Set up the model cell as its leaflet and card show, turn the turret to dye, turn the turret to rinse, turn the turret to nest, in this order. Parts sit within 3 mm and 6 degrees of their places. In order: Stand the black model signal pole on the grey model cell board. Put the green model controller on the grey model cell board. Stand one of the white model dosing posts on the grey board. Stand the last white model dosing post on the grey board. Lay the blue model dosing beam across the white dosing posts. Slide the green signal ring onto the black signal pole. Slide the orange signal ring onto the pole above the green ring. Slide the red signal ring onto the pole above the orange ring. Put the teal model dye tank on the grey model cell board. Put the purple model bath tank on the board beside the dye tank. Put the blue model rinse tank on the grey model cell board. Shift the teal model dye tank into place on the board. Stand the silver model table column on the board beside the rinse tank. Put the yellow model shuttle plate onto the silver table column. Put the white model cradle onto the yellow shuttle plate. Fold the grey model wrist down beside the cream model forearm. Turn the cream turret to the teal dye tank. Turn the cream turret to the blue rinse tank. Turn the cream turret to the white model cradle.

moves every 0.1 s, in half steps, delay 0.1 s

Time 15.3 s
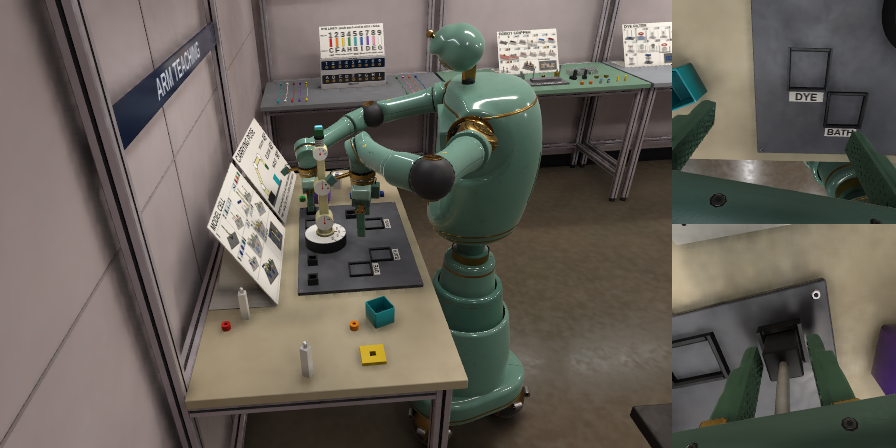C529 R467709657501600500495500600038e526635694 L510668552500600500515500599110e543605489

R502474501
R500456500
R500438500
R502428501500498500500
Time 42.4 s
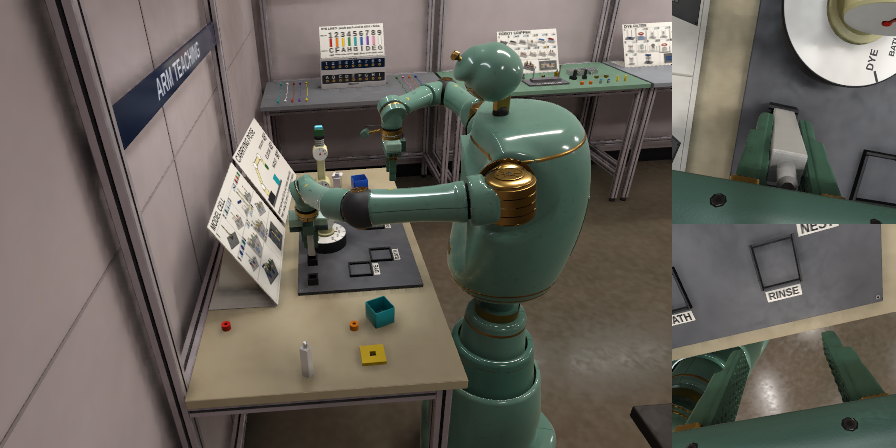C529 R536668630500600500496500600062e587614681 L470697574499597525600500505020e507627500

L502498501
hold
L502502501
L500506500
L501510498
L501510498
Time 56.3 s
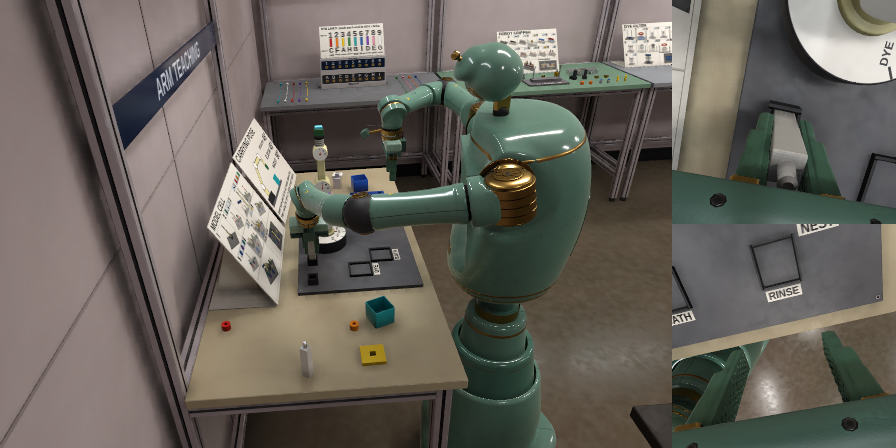C529 R536668630500600500496500600062e587614681 L470702573500597524600499506020e508631501

hold
L503506499498500499500
hold
L501508498
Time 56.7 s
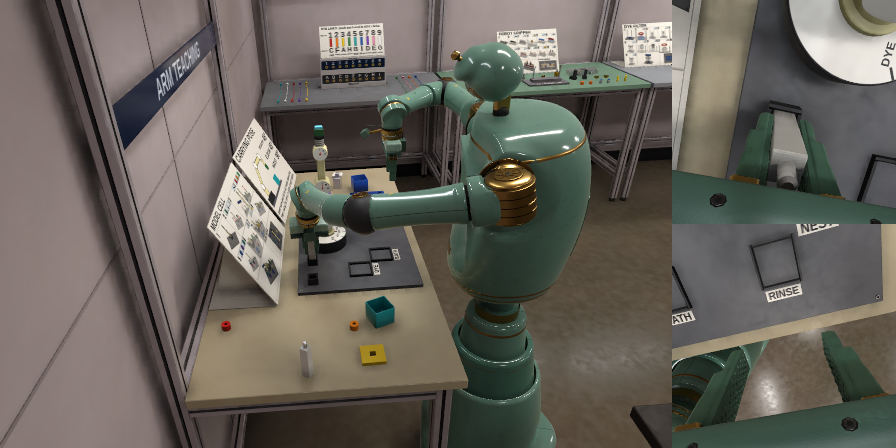C529 R536668630500600500496500600062e587614681 L470702573499597523600500506020e508631501

hold
L501508498
hold
L501508498
L501508498498500499500
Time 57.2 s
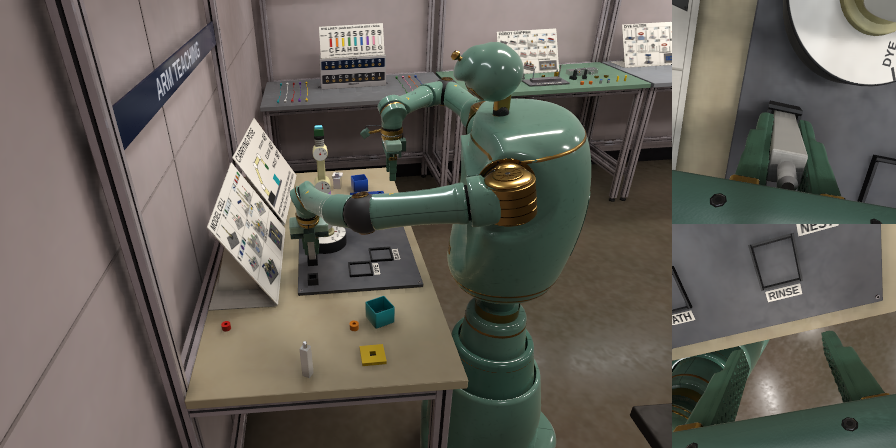C529 R536668630500600500496500600062e587614681 L470703573499597523600499506020e508631502

hold
hold
hold
L501506496498500499500
L500500500500500500500
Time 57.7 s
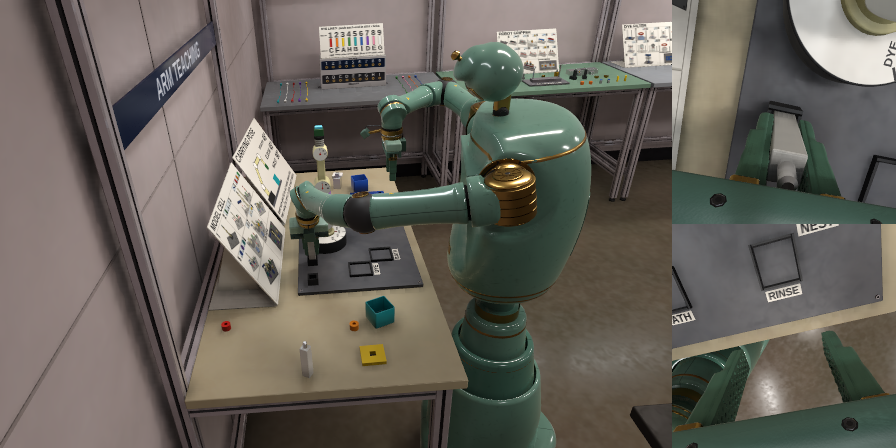C529 R536668630500600500496500600062e587614681 L470703573499598522600499506020e508632502

hold
hold
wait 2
L501498498502500501515
L500498500502500501512
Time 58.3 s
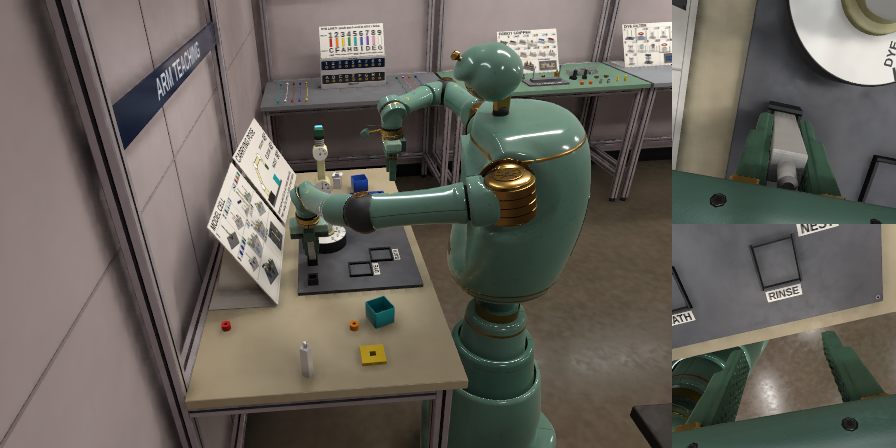C529 R536668630500600500496500600062e587614681 L470703573500598522600499506020e509632503

L500498500
L502498501500500500500
hold
hold
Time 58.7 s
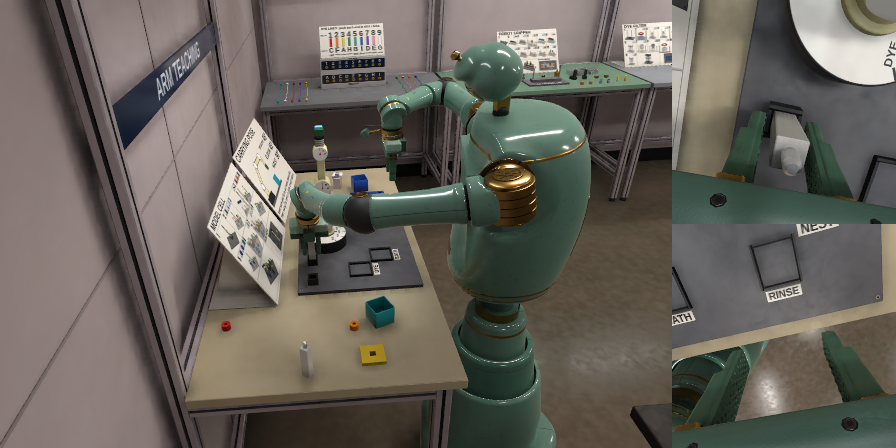C529 R536668630500600500496500600062e587614681 L470703573499598522600499506032e508631502

hold
L501492498
L501482498
L500464500
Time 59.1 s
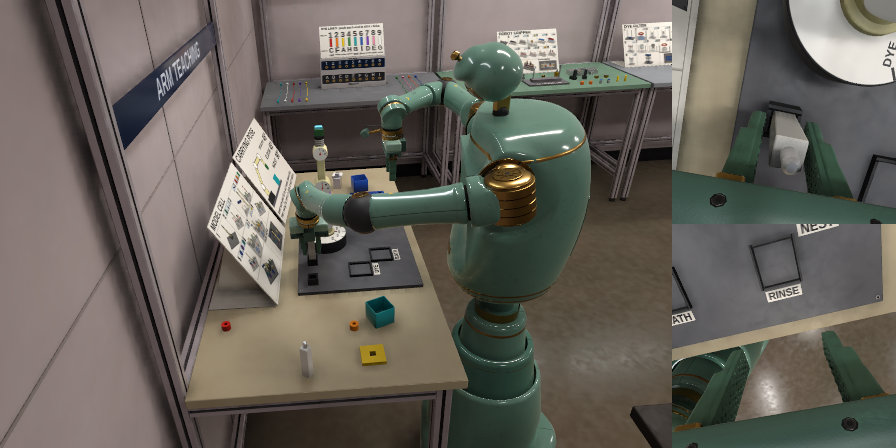C529 R536668630500600500496500600062e587614681 L470702573499598522600499506032e508631502

L500446500
L500440492
L499442477498500499500
L497458449496500499500
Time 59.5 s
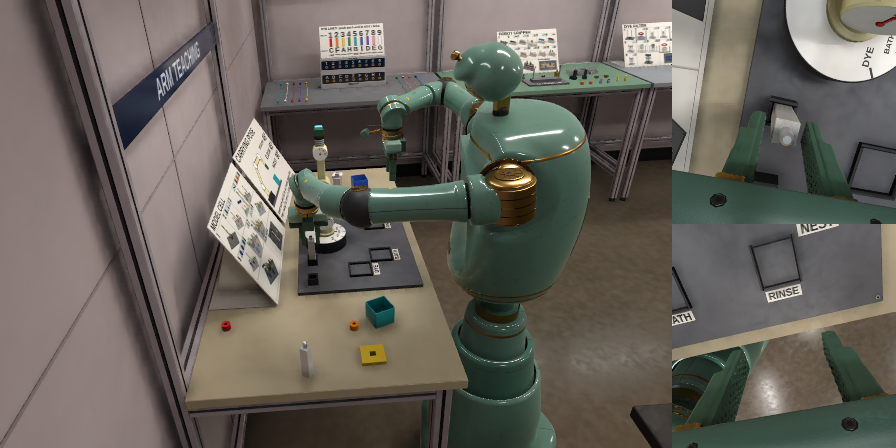C529 R536668630500600500496500600062e587614681 L470692573499597522600500506032e507625499

L497476417496500499505e490474426
L496490392494500498500
L496498379492502500500
L495502377492502500500
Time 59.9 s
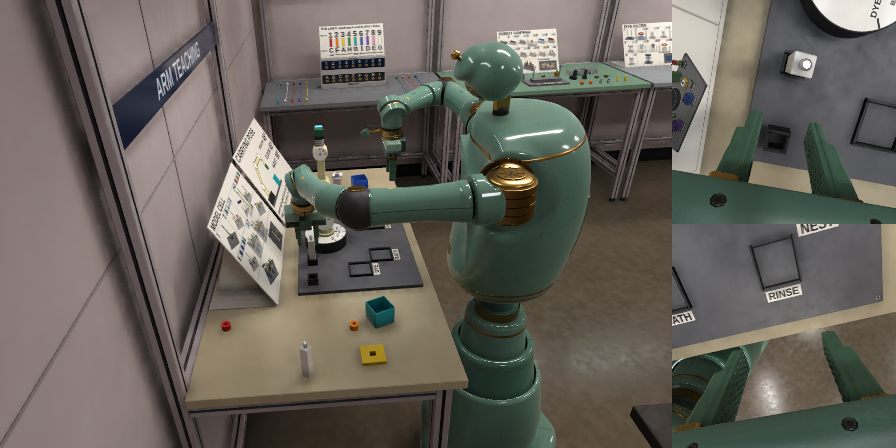C529 R536668630500600500496500600062e588613681 L469686556499598519600500506037e505620484

L495502377492500498505
L495502377492500498500
L495502377492502500505e525492415
L495502375492502500500e527490420
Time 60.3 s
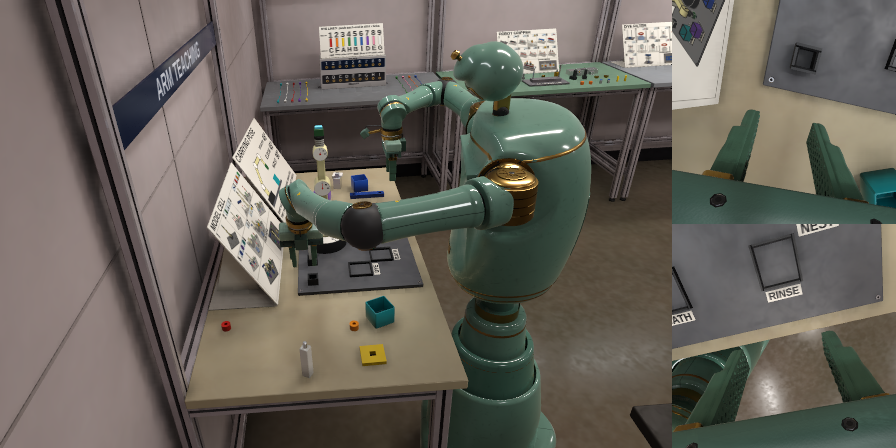C529 R536668630500600500496500600062e588613681 L468686530499599514600500506042e508619463

L495502375492500498505
L495502377492500498500
L493502376492500500504
L495502377492500500500
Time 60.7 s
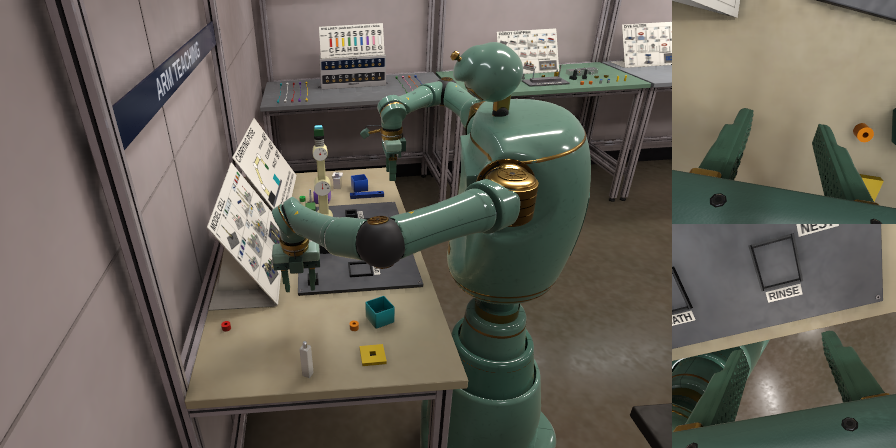C529 R536668630500600500496500600062e588614681 L467686503500600509600500505052e515617446

L495502375492500500500
L494502379494502500500
L494502387494502500500
L495500408494500500500e525494472
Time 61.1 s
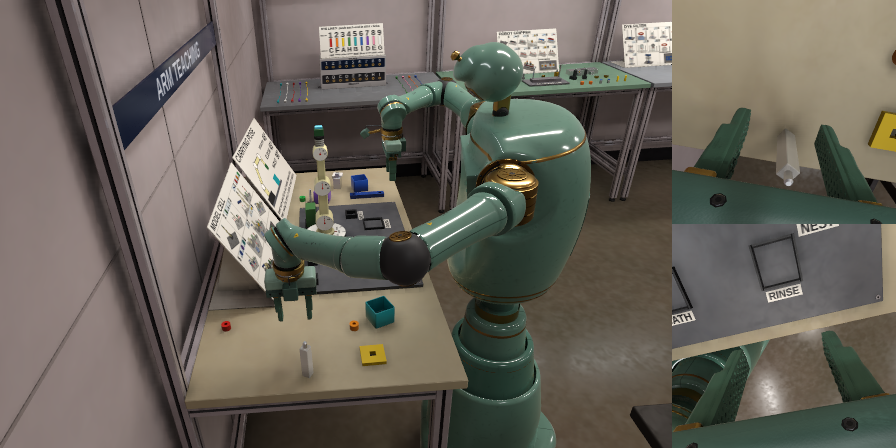C529 R536668630500600500496500600062e588614681 L466687476500600504600500504056e524618433

L497500436
L500498466
L500500487498500499500
hold
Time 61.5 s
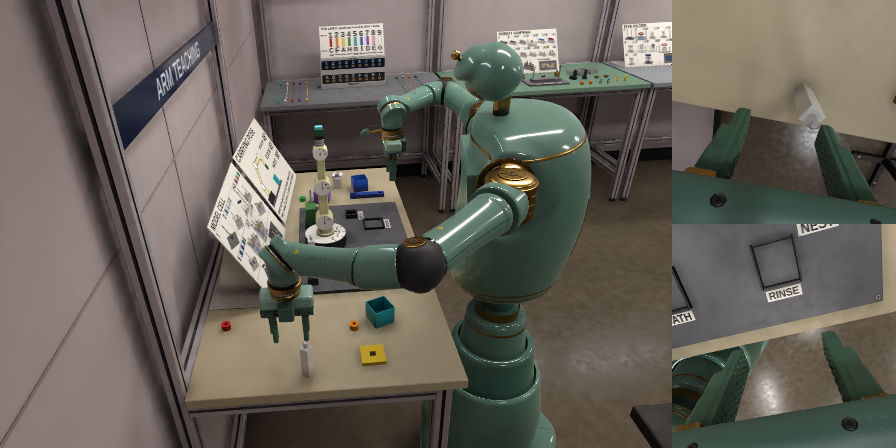C529 R536668630500600500496500600062e587614681 L465687461500600502600500504056e528618429

hold
hold
hold
L501498503
hold
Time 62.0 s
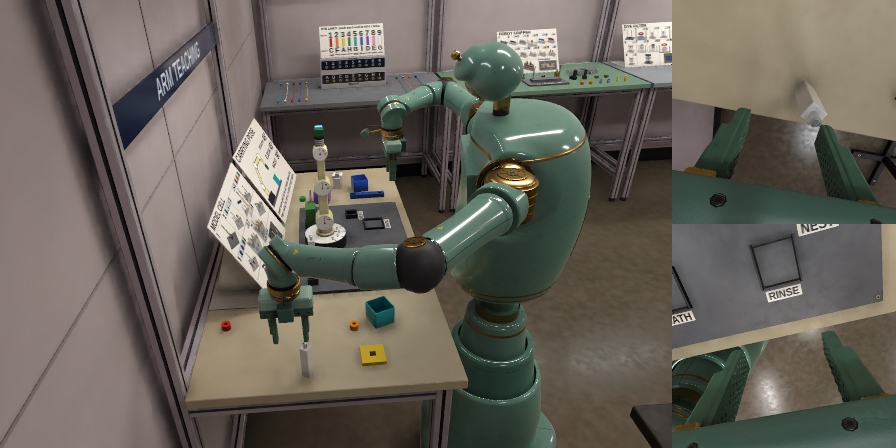C529 R536668630500600500496500600062e587614681 L465687461500600501600500504056e528618429

L499500502
hold
hold
L502498501500502500500
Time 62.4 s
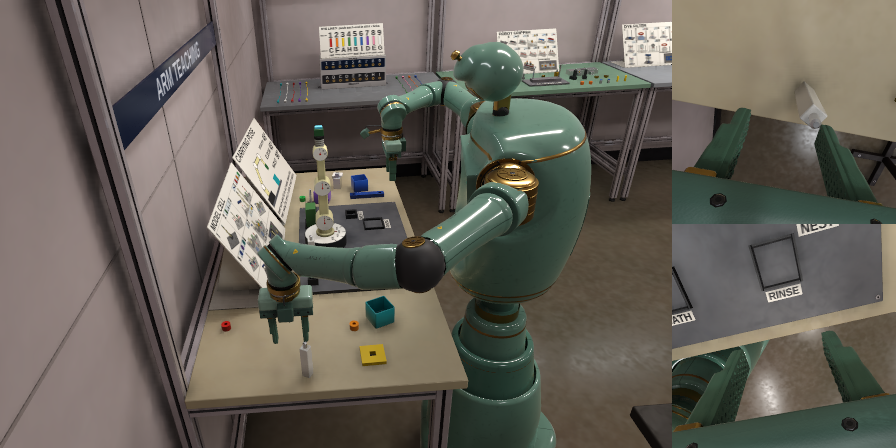C529 R536668630500600500496500600062e587614681 L465687461500600501600500504056e528618429

L508500502500510500500
L512502502500522500500
L520506502500540500500
L526510504500552500500
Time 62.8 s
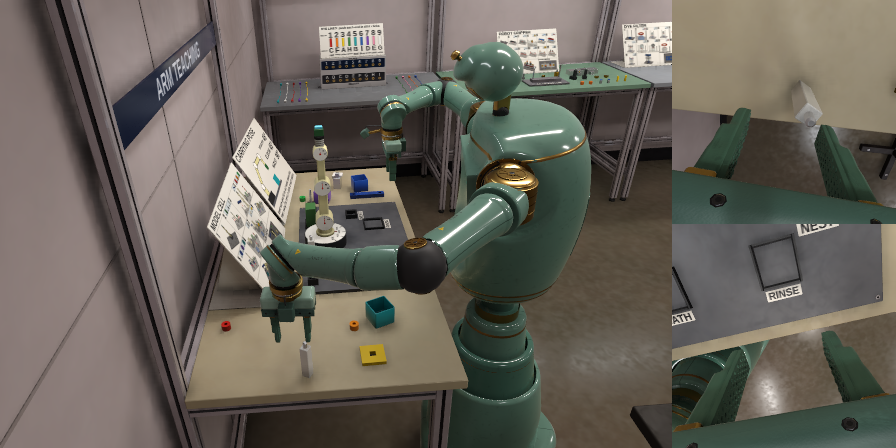C529 R536668630500600500496500600062e587614681 L466687461500600501600500492056e529618428

L526516504500552500500
L522524503500544500500
L515540500500528500500
L506552500500512500500
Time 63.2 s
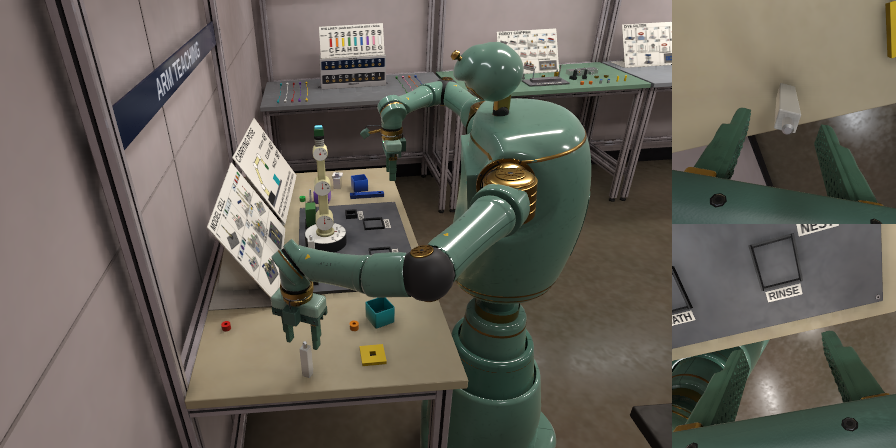C529 R536668630500600500496500600062e587614681 L471692462500600500591500457056e531620426

L502558501
L502552501
L502536501
L502520501499500502460
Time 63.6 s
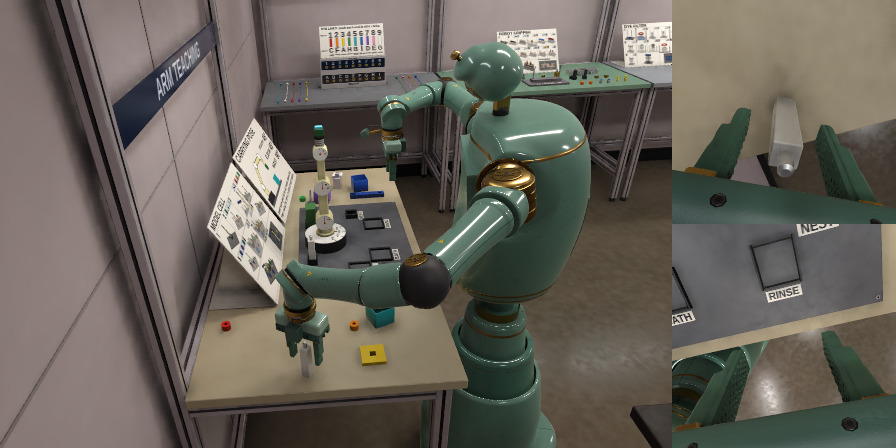C529 R536668630500600500496500600062e587614681 L472704462501600500589499455056e530625427

L500506500499500502460
L500500500500500500460
L500498500500500500485
hold
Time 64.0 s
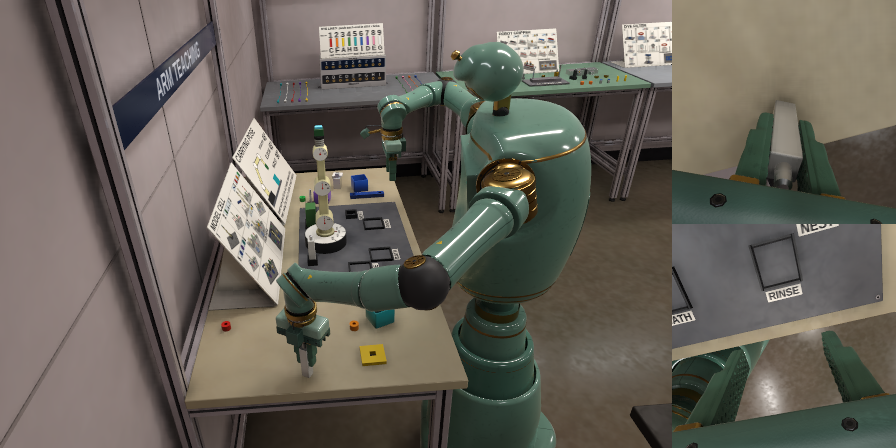C529 R536668630500600500496500600062e587614681 L472706462500600500589500455020e530626428

hold
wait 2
L501492504
L502484515500498500500
L500476540500494500500e483486514
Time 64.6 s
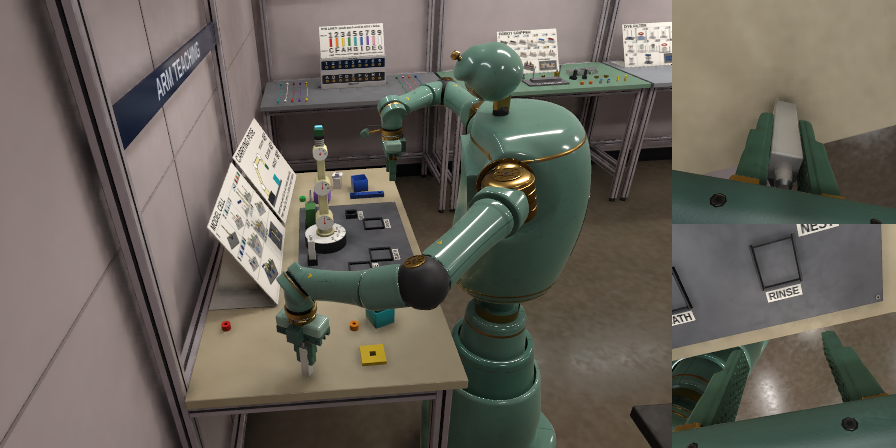C529 R536668630500600500496500600062e587614681 L472704463500600500589500455019e530626428

L500474567500488500500e474482523
L500478594500484500500
L501482611501482498500
L501484618500482500500
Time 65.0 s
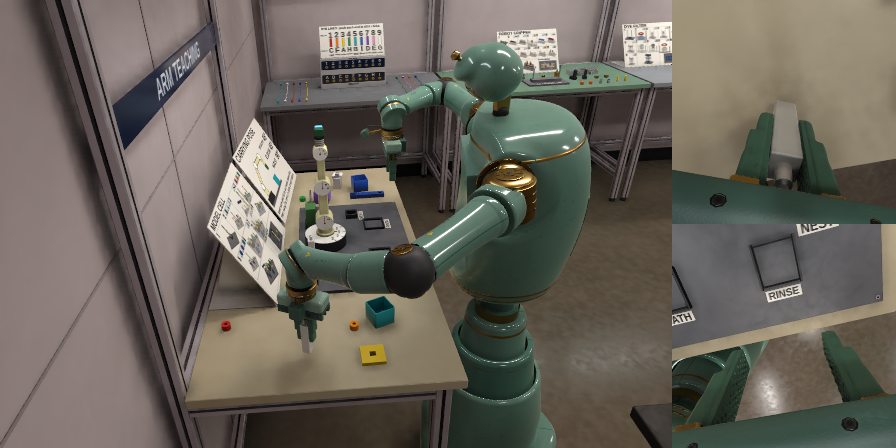C529 R536668630500600500496500600062e587614681 L471700480500600500593500464019e525623433

L501484616500482500500
L501484618502482501500
L501484618502480501500
L499484615500480500500
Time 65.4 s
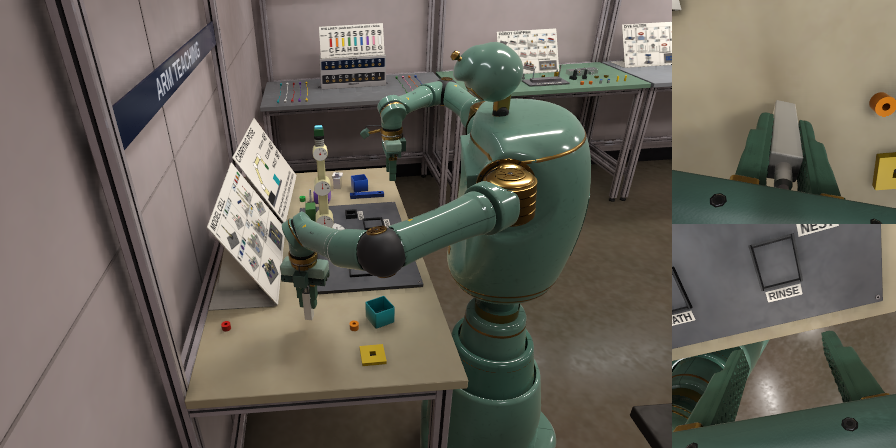C529 R536668630500600500496500600062e587614681 L471697506500600500597500478019e514623448

L499484617500482500500e466486594
L501486618500482500500
L501484616501480503500
L501484611501482503500
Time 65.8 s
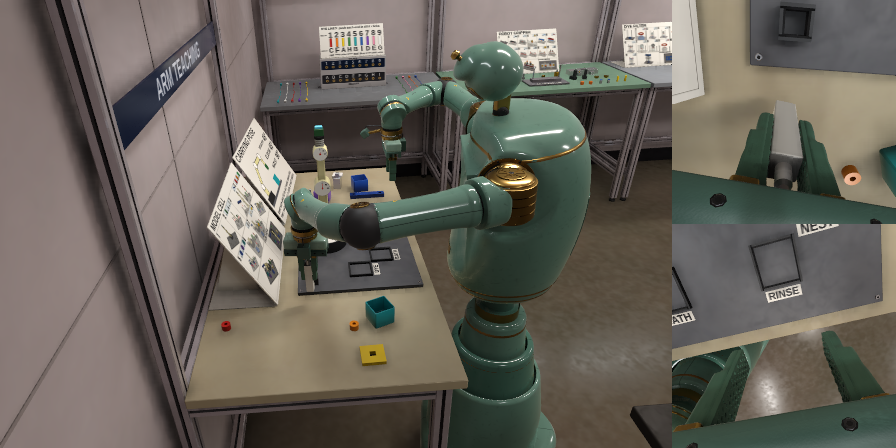C529 R536668630500600500496500600062e587613681 L471694531501600500600499492019e507620469

L499486602502484501500
L499488577502488501500
L500492548499492502500
L502496521
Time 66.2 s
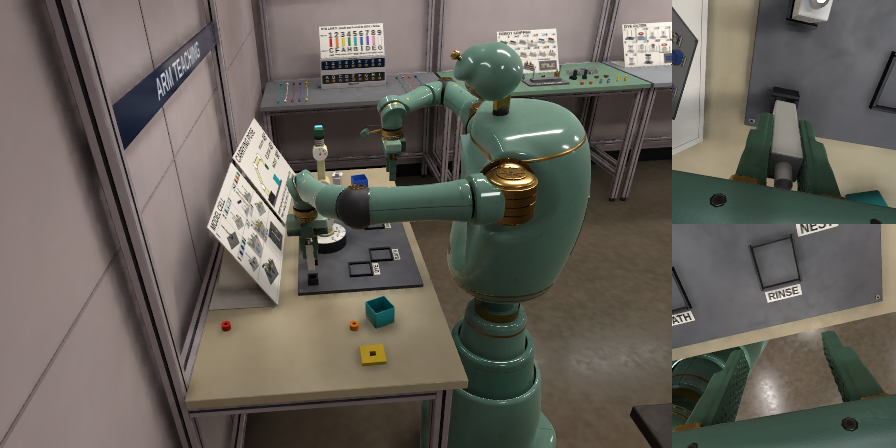C529 R536668630500600500496500600062e587613681 L471691551500600500600500503019e505620488

hold
L501498498502500501500
hold
hold
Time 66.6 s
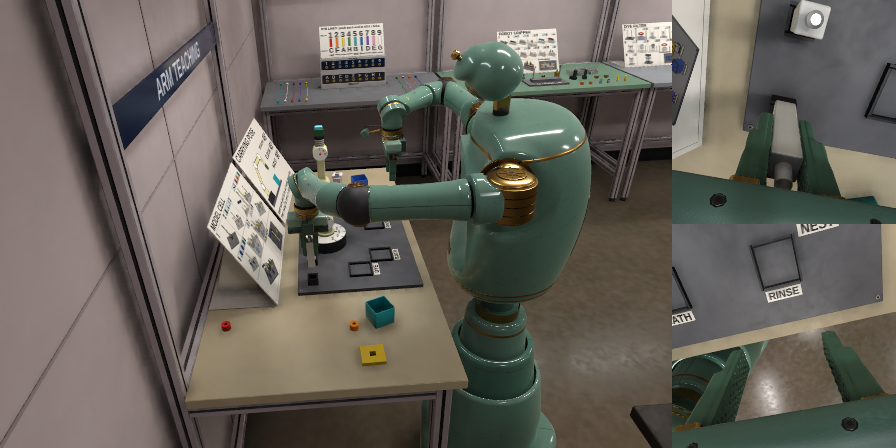C529 R536668630500600500496500600062e587613681 L471691553500600500600500504019e505620491

hold
hold
L501500498
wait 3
L501498490
L502500482503498499500
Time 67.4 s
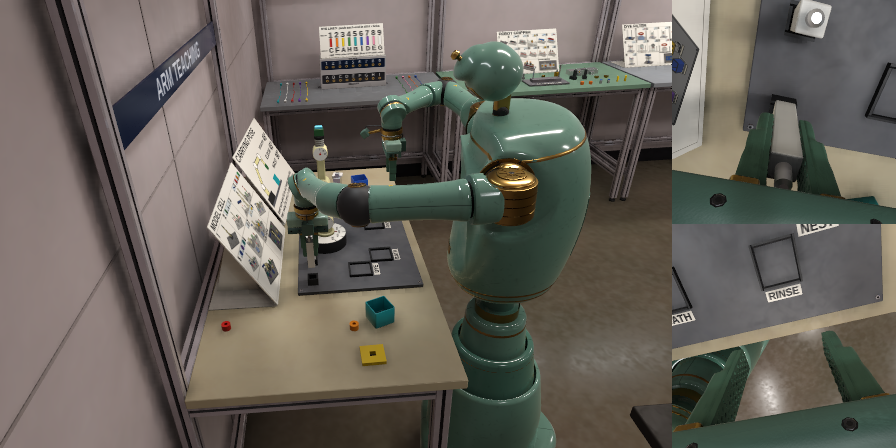C529 R536668630500600500496500600062e587613681 L471691552500600500600500504019e505620491

L502508480
L504516482
L504524489500498500500
L501528496
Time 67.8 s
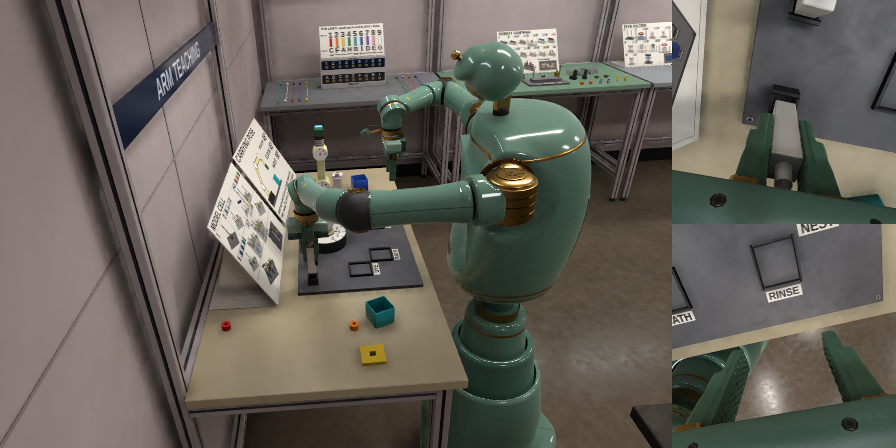C529 R536668630500600500496500600062e587613681 L471693548500600502600500505019e505621486

L501526498
L502522501
L502522501
L500524500
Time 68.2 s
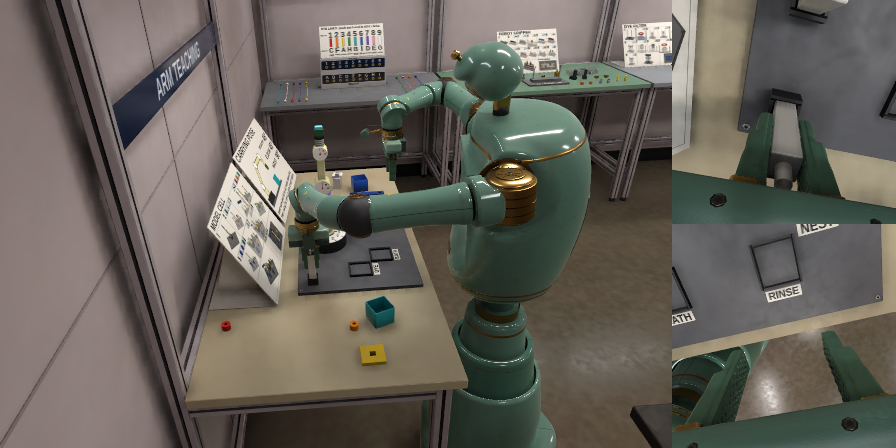C529 R536668630500600500496500600062e587613681 L471699548500600502600500506019e505625487

L500518500
L502510501
hold
hold
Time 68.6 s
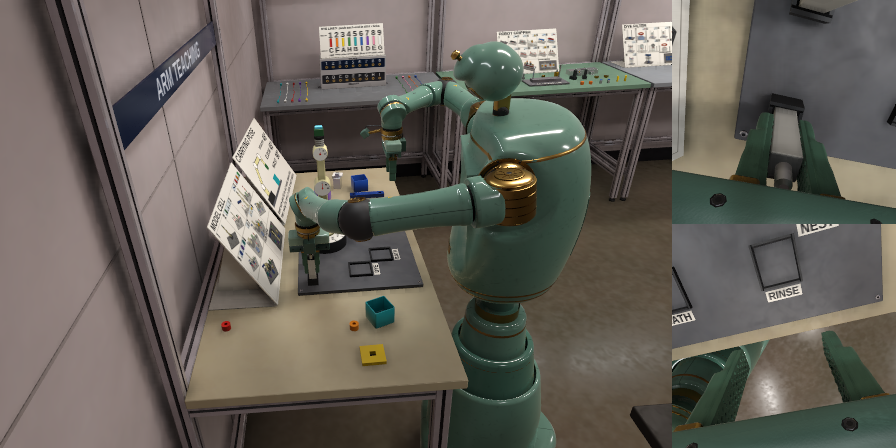C529 R536668630500600500496500600062e587613681 L471703548500600501600500506019e506627488

R496508513 L501500498500500500514
R490516531 L501500498500500500513
R483530555
R475542578500500500503 L502496501e498492499
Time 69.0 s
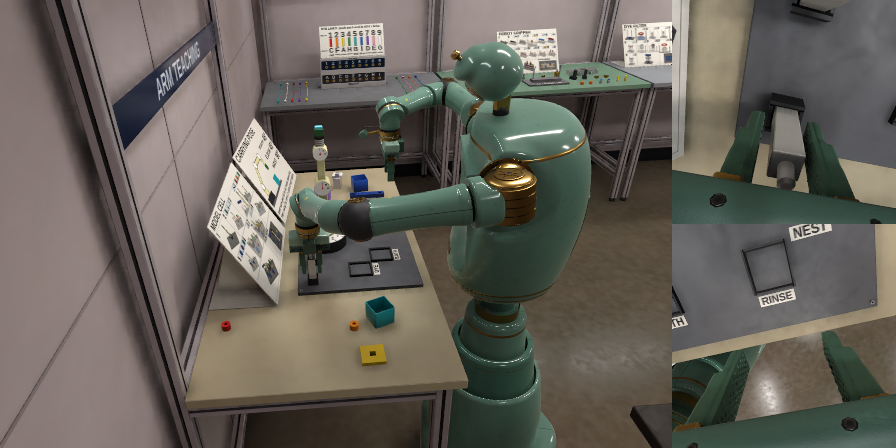C529 R535671635500600500496500600062e589614681 L471703548500600501600500506032e506627487

R472550590 L502486501e498486499
R469552597499500502491 L500476500e499482496
R469554597 L498456499
R469556599502500501497 L501442498
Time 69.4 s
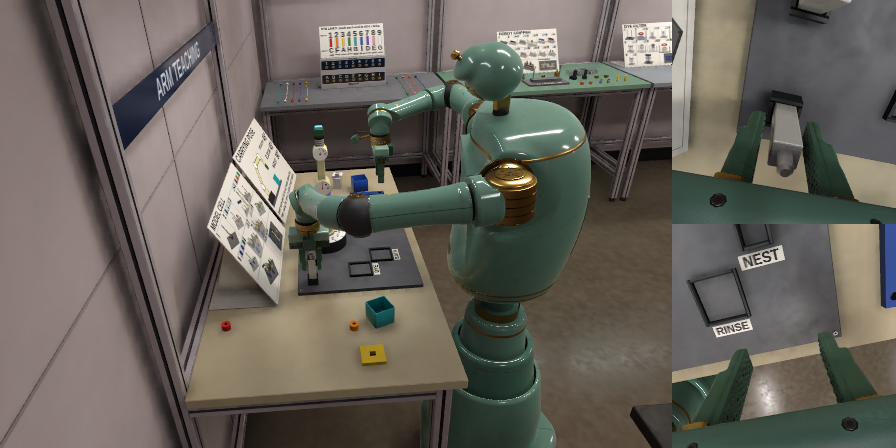C529 R528682655500600499495501600056e594617682 L471699548500600501600500506032e505625487

R467554599 L504434493
R467554599501500503497 L508436482
R468552595 L519444454
R473548586 L530456426
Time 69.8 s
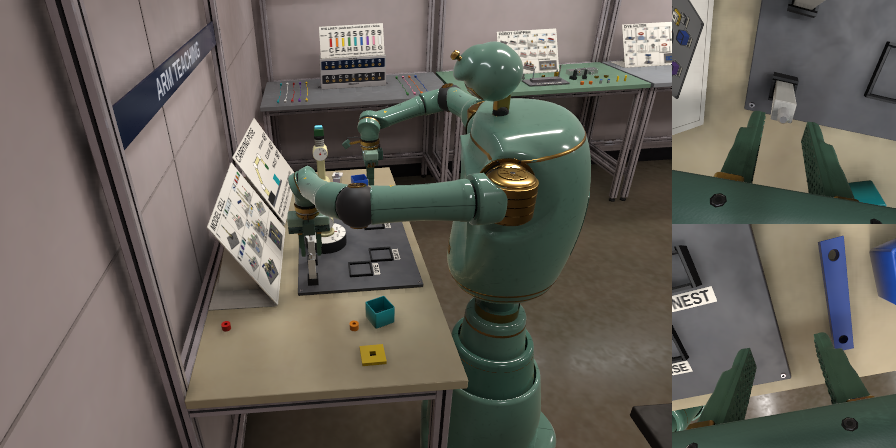C529 R522694676501600499495501600050e592619681 L473685545500600502600500506032e505617483

R478534562 L538468405
R485520539 L544474392
R492508518 L548478387
L550478388
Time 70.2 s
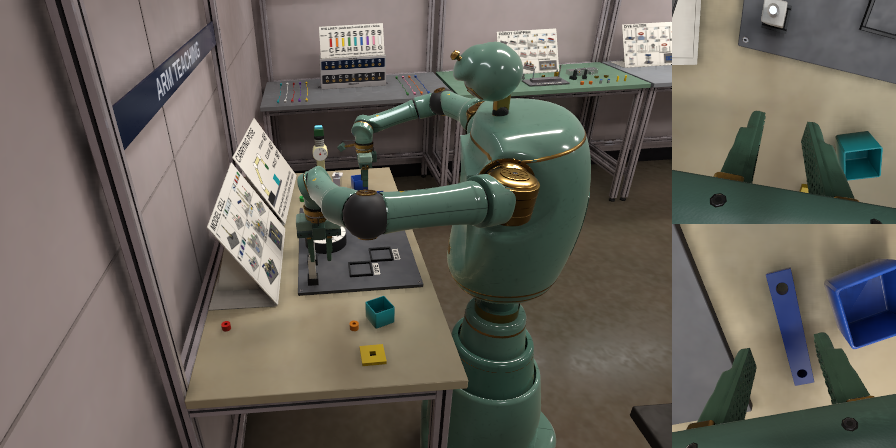C529 R518701689500600500495500600050e586622680 L481678525499600502600501506032e509610462

L550478388
L554478389497500497500
R503498499500502500500 L562478396
L570478405
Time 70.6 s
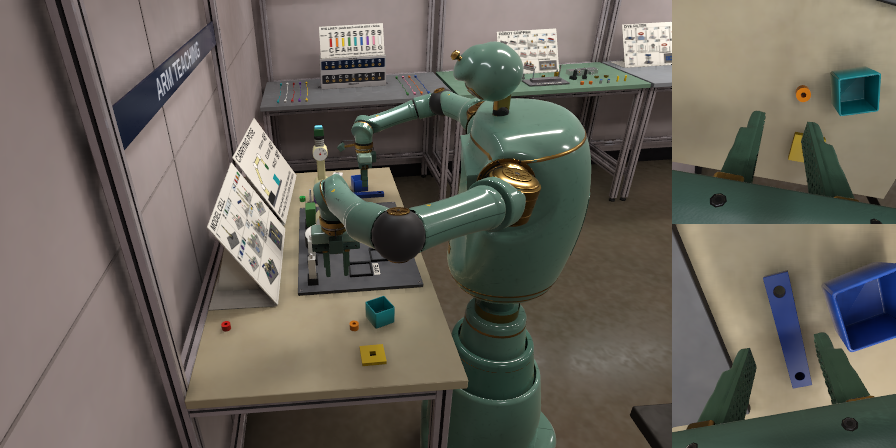C529 R518701689500600500495500600050e585622680 L492673501499600501600501506032e521608438

R500500500 L578480413
L577480423
L558486443
L537492463
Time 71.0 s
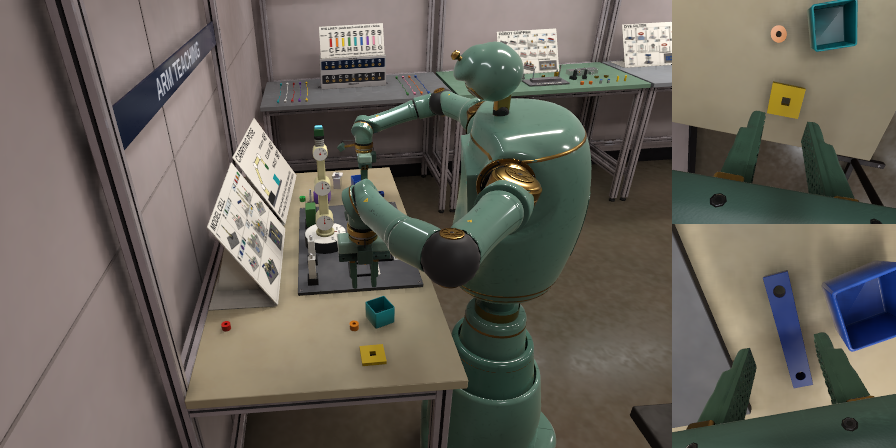C529 R518701689500600500496500600050e585622680 L508669483499600501600501506032e539609420

L518496483
L506498494
L501500498498500499500
hold
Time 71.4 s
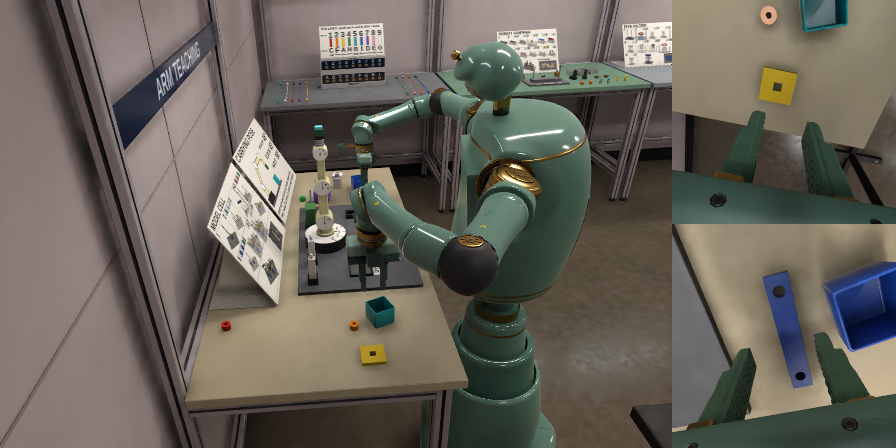C529 R518701689500600500496500600050e585622680 L511668480500600501600500506032e546610416

R502500501
R504508501
R508520502
R510536503500498500500
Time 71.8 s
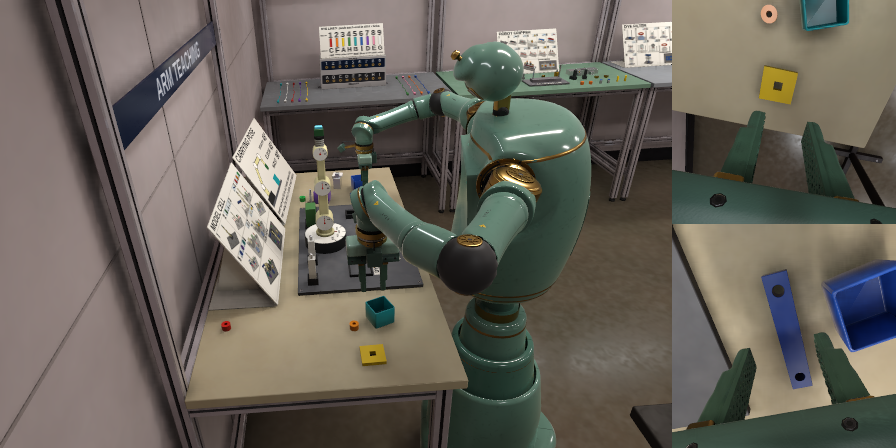C529 R518703689500600500496500600050e585623680 L511668480500600500600500506032e545610416

R513548506
R511548506
R508540502
R504526501
